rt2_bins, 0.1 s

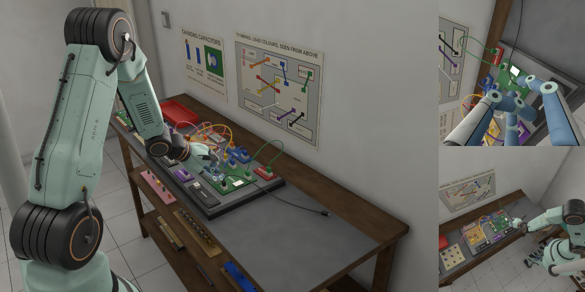R 474 237 130, 72 -1 -69, -68 13 -72, 28, tips 0 28 102, 17 9 147, -17 10 147. Base. Camera 0 -605 758, 43 76 -49, 84 -53 -8

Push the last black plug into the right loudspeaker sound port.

0 132 118 136 147 125 102 203 128 128 128 128 128 128 128 128 128 128 128 128
